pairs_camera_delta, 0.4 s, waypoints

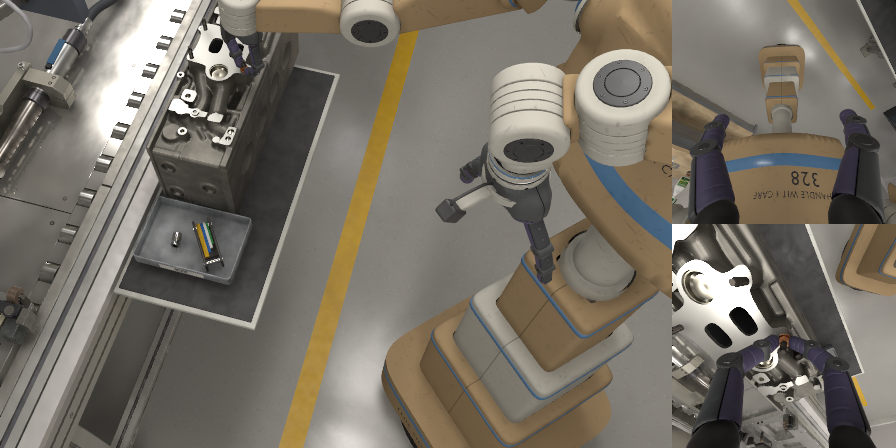R -171 -296 1296, -8 45 89, 67 69 -29, 9, tips 0 -13 147, 0 12 146. L 194 -2 797, 14 38 92, -50 -77 39, 126, tips 0 75 146, 0 -74 147. Camera 2117, 2 -47 -88

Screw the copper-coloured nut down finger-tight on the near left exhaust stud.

R: position x=+0 y=+1 z=+0 rotation rx=+0.0 ry=-0.2 rz=-0.5 grip=+21 thumb thumb_x=+0 thumb_y=-12 thumb_z=-1 index index_x=+0 index_y=+10 index_z=+0 | L: position x=+0 y=+0 z=+0 rotation rx=+0.3 ry=+0.2 rz=-0.2
